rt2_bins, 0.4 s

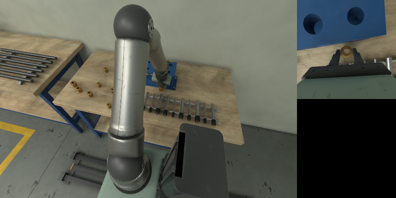R 7 -533 64, -2 -32 -95, -100 7 0, 41. Base. Camera -50 78 727, 14 -58 -80, -97 -24 0

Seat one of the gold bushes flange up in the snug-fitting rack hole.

0 128 126 197 128 128 128 184 128 128 128
